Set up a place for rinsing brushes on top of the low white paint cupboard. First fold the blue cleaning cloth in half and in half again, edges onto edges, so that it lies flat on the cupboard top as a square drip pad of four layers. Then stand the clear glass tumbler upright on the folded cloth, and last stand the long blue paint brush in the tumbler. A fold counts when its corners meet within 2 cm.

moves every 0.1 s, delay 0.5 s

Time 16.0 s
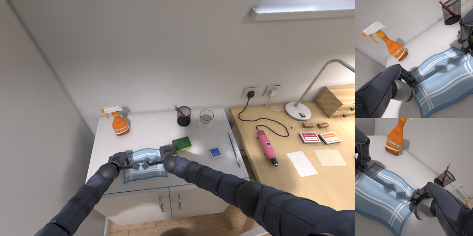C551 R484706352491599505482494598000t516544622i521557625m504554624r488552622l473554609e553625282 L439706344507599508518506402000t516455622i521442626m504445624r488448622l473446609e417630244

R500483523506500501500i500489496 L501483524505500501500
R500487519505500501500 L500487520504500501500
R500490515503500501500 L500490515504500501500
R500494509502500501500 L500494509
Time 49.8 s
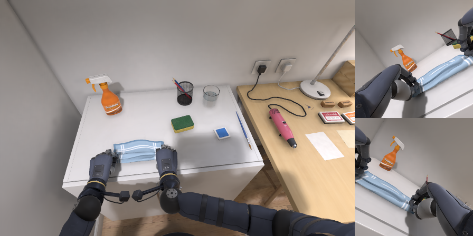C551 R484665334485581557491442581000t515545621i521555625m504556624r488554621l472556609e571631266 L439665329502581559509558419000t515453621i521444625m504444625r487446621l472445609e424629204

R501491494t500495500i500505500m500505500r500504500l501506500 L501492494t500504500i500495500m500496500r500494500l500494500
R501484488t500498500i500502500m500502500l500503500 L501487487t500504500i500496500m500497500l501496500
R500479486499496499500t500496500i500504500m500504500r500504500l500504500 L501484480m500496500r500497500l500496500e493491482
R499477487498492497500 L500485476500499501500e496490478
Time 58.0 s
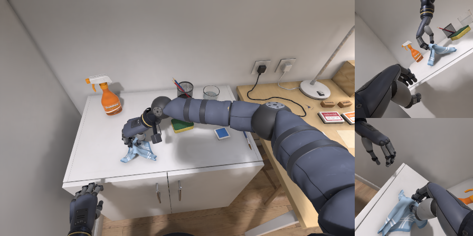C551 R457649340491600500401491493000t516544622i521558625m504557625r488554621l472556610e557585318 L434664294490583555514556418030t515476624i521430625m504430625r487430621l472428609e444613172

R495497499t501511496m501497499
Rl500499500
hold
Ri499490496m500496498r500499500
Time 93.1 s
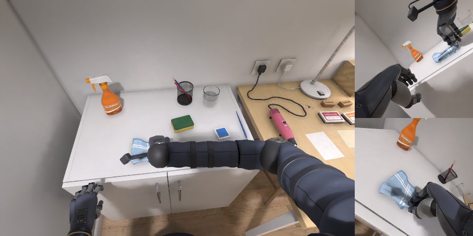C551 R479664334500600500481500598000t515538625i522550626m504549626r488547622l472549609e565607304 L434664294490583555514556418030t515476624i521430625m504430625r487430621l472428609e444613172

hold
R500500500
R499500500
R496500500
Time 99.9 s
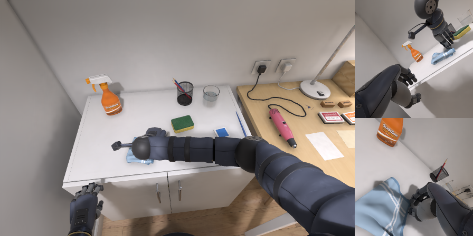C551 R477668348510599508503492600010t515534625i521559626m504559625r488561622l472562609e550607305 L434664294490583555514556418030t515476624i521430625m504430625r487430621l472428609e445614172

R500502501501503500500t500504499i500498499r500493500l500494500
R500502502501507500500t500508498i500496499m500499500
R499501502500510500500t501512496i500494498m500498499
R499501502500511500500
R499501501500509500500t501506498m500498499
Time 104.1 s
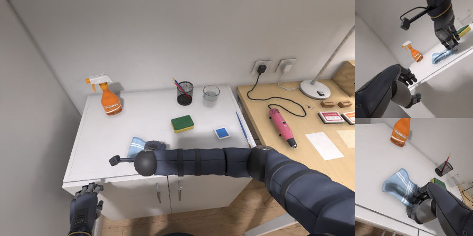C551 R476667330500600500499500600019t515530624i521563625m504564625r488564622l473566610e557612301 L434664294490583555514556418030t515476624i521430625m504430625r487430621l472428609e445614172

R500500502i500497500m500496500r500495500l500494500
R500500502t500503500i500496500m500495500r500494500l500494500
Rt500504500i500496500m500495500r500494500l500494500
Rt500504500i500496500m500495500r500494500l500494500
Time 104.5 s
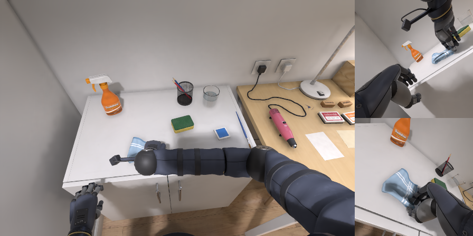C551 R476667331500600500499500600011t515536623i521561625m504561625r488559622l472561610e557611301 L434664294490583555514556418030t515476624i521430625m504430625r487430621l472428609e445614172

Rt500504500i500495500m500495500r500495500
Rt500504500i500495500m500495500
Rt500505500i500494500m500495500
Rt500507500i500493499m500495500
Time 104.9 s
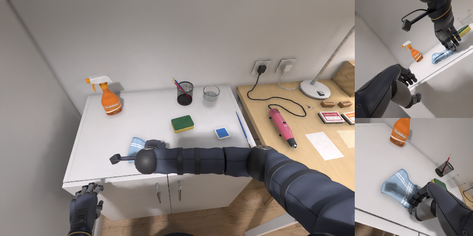C551 R476667332500600500499500600003t515538624i521556625m504555625r487552622l472553610e557611301 L434664294490583555514556418030t515476624i521430625m504430625r487430621l472428609e445614172

Ri499495498m500498499
Rt500509497i499494498m501497498
Rt501516495i499490497m501495498
Rt501518494i499488496m501494497
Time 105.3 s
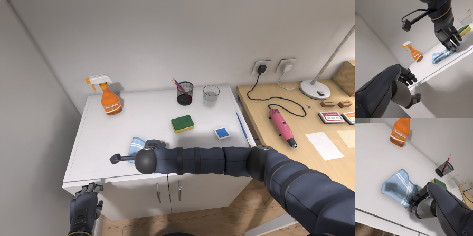C551 R476667332500600500499500600000t515539625i522553626m504550626r487547622l472549610e557611301 L434664294490583555514556418030t515476624i521430625m504430625r487430621l472428609e445614172

Rm500494497
R500499500
R500497501503500500500
R500494501506501500500
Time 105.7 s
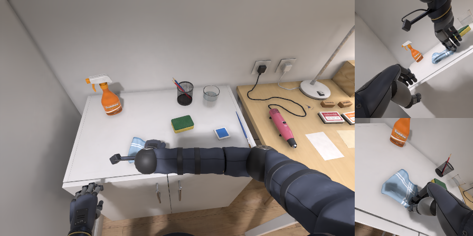C551 R476667332500600500499500600000t515540626i522551626m504549626r487547622l472549610e557611301 L434664294490583555514556418030t515476624i521430625m504430625r487430621l472428609e445614172

R499494501507501500500
R498494502508501500500e497498502
R498496504509501500500
R498498506509502500500
R498500506509502500500
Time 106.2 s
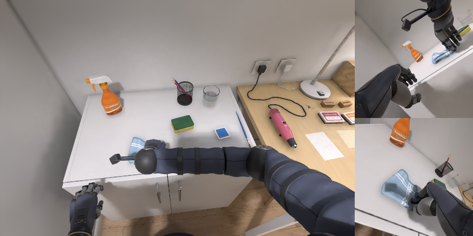C551 R475666332500600502499498600000t515540626i522550626m503549626r487547622l472549610e557611301 L434664294490583555514556418030t515476624i521430625m504430625r487430621l472428609e445614172

R498500504508501500500
R498500502
hold
hold
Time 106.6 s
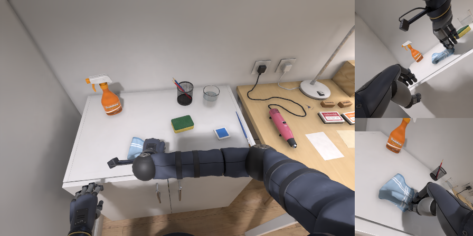C551 R475664334500599515501485599000t514540626i522550626m503549626r487547622l472549610e555611301 L434664294490583555514556418030t515476624i521430625m504430625r487430621l472428609e445614172

hold
hold
hold
R500502500501500500500
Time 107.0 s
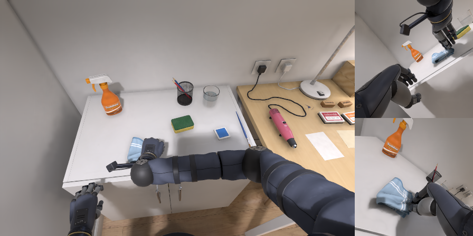C551 R474663336500597524502476597000t514540626i522550626m503549626r487547622l472549610e554612301 L434664294490583555514556418030t515476624i521430625m504430625r487430621l472428609e445614172

R500504501502500500500
R499505501502500500500
R499504501
R499505500502500499500
R499505501
hold
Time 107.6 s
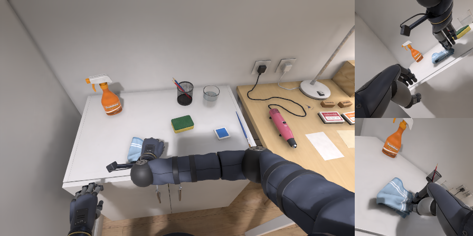C551 R474664336500597525502475597000t514540626i522550626m503549626r487547622l472549610e554612300 L434664294490583555514556418030t515476624i521430625m504430625r487430621l472428609e445614172

hold
hold
R501499500500500501500t502516495i498492497m501496498r500501500l500501500
R501498500t501511496i498495498m501498498r500502500l500502500
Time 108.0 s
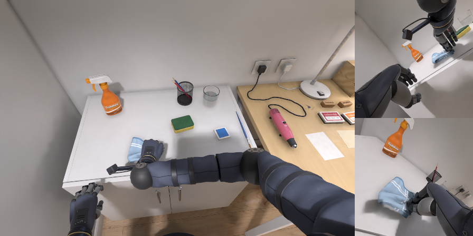C551 R473667337501596528502472596000t514540626i522550626m503548626r487547622l472549610e552613299 L434664294490583555514556418030t515476624i521430625m504430625r487430621l472428609e445614172

R500498500t501498498i499506500m500509499r500509500l500511500
R500498500t501502498i499500499m500502499r500504500l500504500
R500498500t501493499i500508499m500510500r500509500l500507500
R500497500t501495499i500505499m500504500r500504500
R500491501496500500500t501489499i500512499m500510500r500507499l500509500
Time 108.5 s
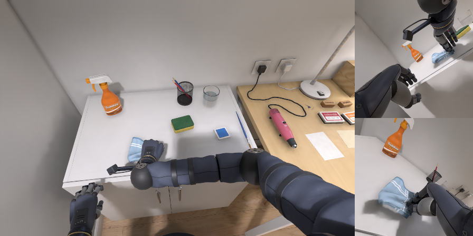C551 R474666337500596528502472596000t514540626i522551626m504549626r487548622l472550610e553613299 L434664294490583555514556418030t515476624i521430625m504430625r487430621l472428609e445614172

R501486502491500500500t500496500i500505500m500504500r500505500l500505500e503491509
R503484504488500500500t500494501i500505501m500506500r500508500l501507499e506489511
R505483505486500501500i500503501l500505499e507490510
R507485506486500501500r500504500l500504500
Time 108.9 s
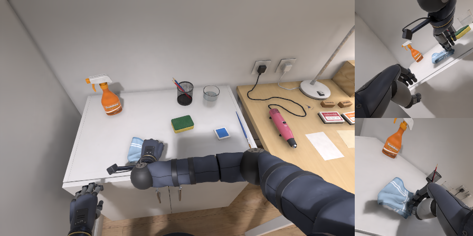C551 R473665337500596528502472596007t515536624i521557625m504558625r487557622l472558610e553613300 L434664294490583555514556418030t515476624i521430625m504430625r487430621l472428609e445614172

R508489506489500500500i500501500
R505494503494500500500
hold
R500500500
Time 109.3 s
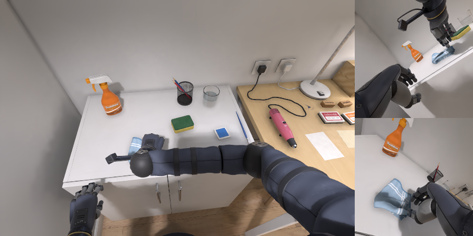C551 R475659338500599511502489599021t515529624i521565625m504565625r487565622l473567609e555608304 L434664294490583555514556418030t515476624i521430625m504430625r487430621l472428609e445614172

hold
R500501500499500500500t500502500i500497500m500498500r500497500l500497500
R498503500497500500500t500505499i500498500m500499500
R497505499494500500500t500504500i500497500m500497500r500497500l500497500
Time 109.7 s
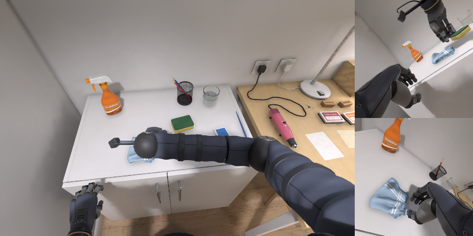C551 R477656339499600500502500600023t515528625i521566625m504565625r487566622l472568609e557607305 L434664294490583555514556418030t515476624i521430625m504430625r487430621l472428609e444613172

R496506499493500500500t500503500i500499500m500499500r500497500l500497500
R496506499493500500500t500506498i500497499m500498499r500495500l500495500
R496506499493500500500t500501500i500497500m500498500
R497506500493500500500t500503499i500498500m500499500r500496500l500496500
R497506500494500500500t500499501m500498501r500497500
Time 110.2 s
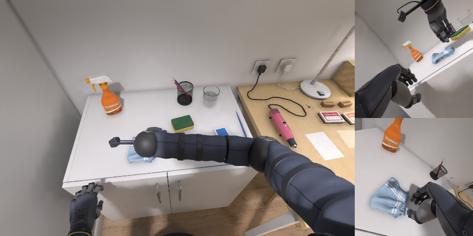C551 R476656339500600497502503600018t515531624i521564625m504564625r487564622l472566609e556607305 L434664294490583555514556418030t515476624i521430625m504430625r487430621l472428609e444613172

R497506500495500500500t500502500i500496500m500496500
R498508501t500502501m500495500
R499511502498500500500t500502500i500499500m500499500
R500511502t500507498i500497499m500498499
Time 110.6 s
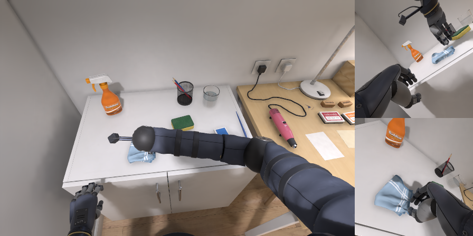C551 R475659338500599486502514599012t515535624i521561625m504562625r487559622l472561609e554607305 L434664294490583555514556418030t515476624i521430625m504430625r487430621l472428609e444614172

R500508503t500501500i500499500m500499500r500496500l501495500
R500507504t500504499i500497500m500498500
R499506504t500504498i500497499
R499503501498500500500t500502499i500499499r500501500l500501500
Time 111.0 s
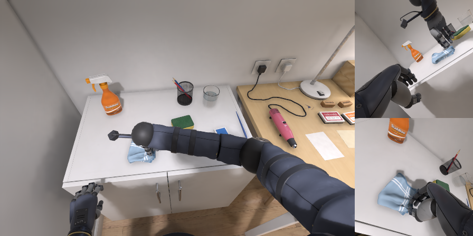C551 R474663338500598480502520598006t515536624i521557625m504557625r487556622l472559609e552608304 L434664294490583555514556418030t515476624i521430625m504430625r487430621l472428609e445613172

R500501499497500500500t500495501i500504500m500503500r500506500l499506500
R500499498498500500500t500491502i500507501m500506500r500508500l500505499e501497503
R501499497t500491502r500507500l500506500
R501499496502500500500t500492501i500506501m500506501r500507500l500508500
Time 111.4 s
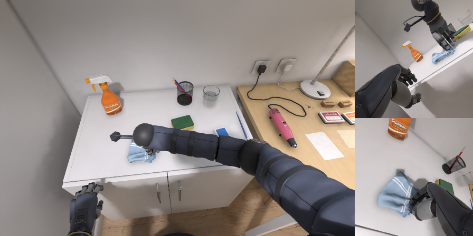C551 R473666339500598479502521598000t515541623i521555625m504556625r487553622l473555609e551608304 L434664294490583555514556418030t515476624i521430625m504430625r487430621l472428609e444614172

R500500496504500500500m500503500
R500500496505500500500t500494500i500506500m500505500r500506500l500507500
R500500495506500500500t500497500i500503500m500502500r500502500l500503500
R500501495508500500500t500495500i500505500m500505500r500504500l500505500
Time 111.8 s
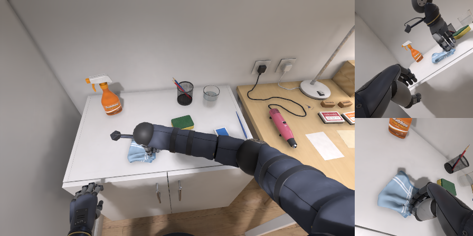C551 R473667339500597476502524597009t515536624i521559625m504560625r487559622l473559609e551607304 L434664294490583555514556418030t515476624i521430625m504430625r487430621l472428609e444613172

R500501496508500500500r500503500
R500501497507500500500i500503500
R499500498506500500500
hold
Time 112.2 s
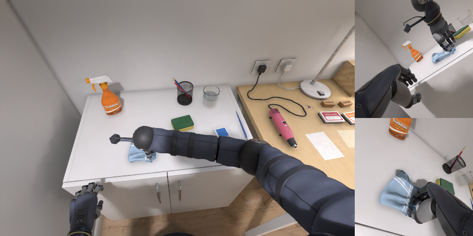C551 R473666337500598482502518598022t515528624i521565625m504565625r487566622l472568609e552609303 L434664294490583555514556418030t515476624i521430625m504430625r487430621l472428609e444613172

R500500500501500500500
hold
hold
hold
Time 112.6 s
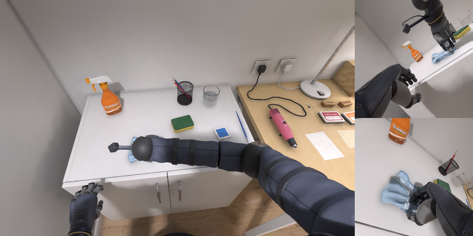C551 R473667336500600492502508600029t515525624i521569625m504569625r487569622l472572609e553610302 L434664294490583555514556418030t515476624i521430625m504430625r487430621l472428609e444613172

R500494500
R501488500
R502484500501500500500
R505483501501499499500
R510484503501498500500e512492507
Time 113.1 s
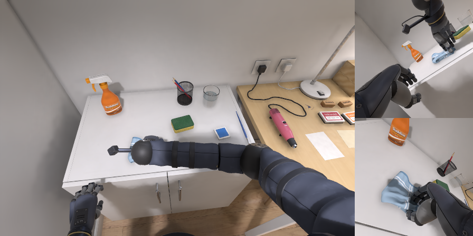C551 R473667336500600495502505600030t515525624i521569625m504569625r487570622l472572609e553610302 L434664294490583555514556418030t515476624i521430625m504430625r487430621l472428609e444613172

R516486505501498500500
R523487508502497500500
R526488509502496500500
R523490508501497500500
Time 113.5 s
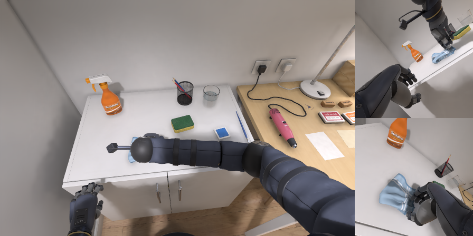C551 R474660336500600496502504600030t515524624i521569625m504569625r487570622l472572609e555609303 L434664294490583555514556418030t515476624i521430625m504430625r487430621l472428609e444613172

R517492505501498500500
R508495503
R502498501
hold
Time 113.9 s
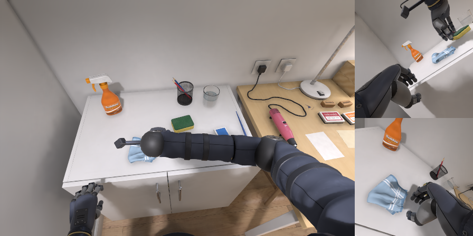C551 R483655339500600499497501600030t515524624i521569625m504569625r487570622l472572609e565605306 L434664294490583555514556418030t515476624i521430625m504430625r487430621l472428609e444613172

hold
R492505505494499499500t500502500i500497500m500497500r500498500l500497500
R483509510488497499500t500505499m500499500r500495500l500494500e480494508
R479510512486497499500t500504500i500497500m500497500r500497500l500497500
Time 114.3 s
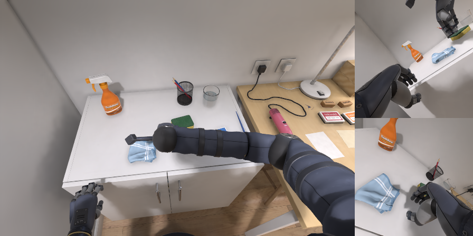C551 R488652341500600500495500600030t515524624i521569625m504569625r487570622l472572609e570604306 L434664294490583555514556418030t515476624i521430625m504430625r487430621l472428609e444613172

R479510512486497499500t500502500m500499500r500495500l500495500
R482509510487497499500t500505499i500497499m500498500r500496500
R486508508490498500500t500504500i500495500m500495500
R489509506493499500500
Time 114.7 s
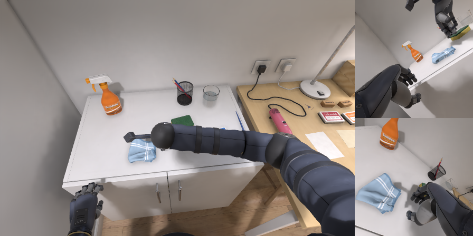C551 R484654343501600491493509599026t515526624i521567625m504568625r487567622l472569609e565603308 L434664295490583555514556418030t515476624i521430625m504430625r487430621l472428609e444614172

R493510504495499500500i500499500m500499500
R496511502t500506498i500497499m500498499
R499513501t500501500i500499500m500499500
R500513500500500500500t500504499i500497500m500498500
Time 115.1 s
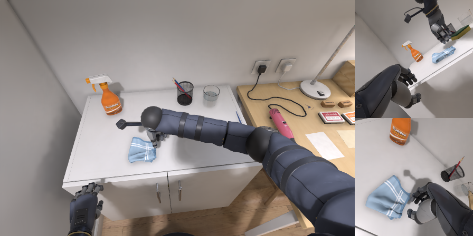C551 R476659346503596472490528595018t515532624i521563625m504565625r487562622l472564609e554601309 L434664294490583555514556418030t515476624i521430625m504430625r487430621l472428609e445613172

R500511500t500504499i500497499
R500506498504500500500t500502499i500499499
R501502496507500501500t500495501i500504500m500503500r500503500l500502500
R501500495507500501500t500489502i500509501m500506500r500505500l500505500
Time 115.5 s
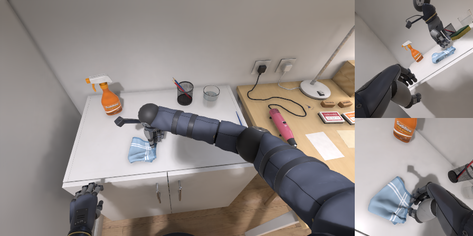C551 R474664347504594467489533594011t515535623i521560625m504562625r487562622l472564609e550602309 L434664294490583555514556418030t515476624i521430625m504430625r487430621l472428609e445613172

R501499495506500501500i500507501
R500499495505500500500t500491501i500507501m500506501r500505500l500506500e506500500
R500500496504500500500t500496500i500503500m500503500l500503500
R501500497503500500500t500494500i500506500m500505500r500506500l500505500
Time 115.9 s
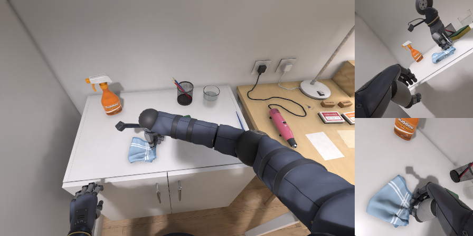C551 R474667347503596472489528595009t515536623i521559624m504561625r487563622l472565609e551604307 L434664294490583555514556418030t515476624i521430625m504430625r487430621l472428609e445613172

R501500496503500501500t500498500i500502500m500502500r500502500l500502500
R500500496503500501500t500494500i500506500m500506500r500505500l500506500
R500500496502500500500t500497500i500503500m500503500r500503500l500503500
R501500496502500500500t500493500i500506500m500506500r500506500l501506500
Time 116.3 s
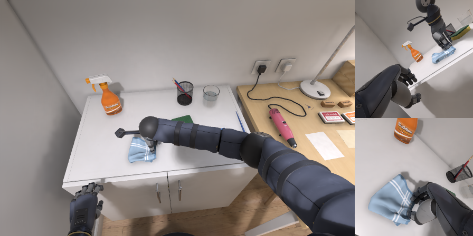C551 R474667345503598480488520597028t515525625i521568625m504569625r487569622l472571609e554604307 L434664294490583555514556418030t515476624i521430625m504430625r487430621l472428609e444613172

R501500496502500500500t500497500i500503500m500503500r500503500l501503500
R501500496502500500500t500494500i500506500m500506500r500506500l500506500
R500500497503500500500t500497500i500503500m500503500r500503500l500503500
R500500497503500500500t500493500i500506500m500506500r500506500l500504500
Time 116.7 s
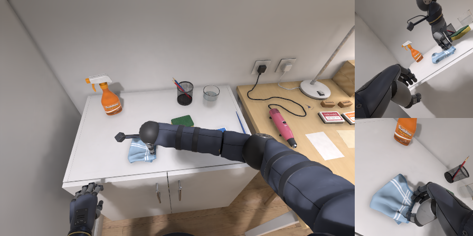C551 R475667344502599484488516598039t515520624i521574625m504574625r487574622l472577609e555605306 L434664294490583555514556418030t515476624i521430625m504430625r487430621l472428609e444613172

R500500496503500501500t500497500i500503500m500503500r500503500
R501501496503500501500t500494500i500505500m500505500r500505500l500505500
R501501496504500500500t500496500
R500501497504500500500
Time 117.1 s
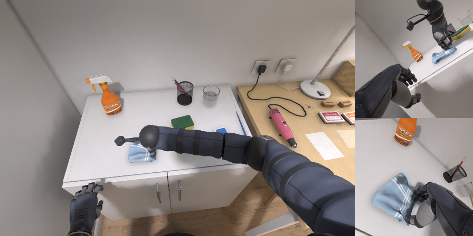C551 R475667342502599488488512599050t515514625i521579625m504580625r487580622l472582609e556606305 L434664294490583555514556418030t515476624i521430625m504430625r487430621l472428609e444613172

Ri500501500
R500501500501500500500
hold
hold
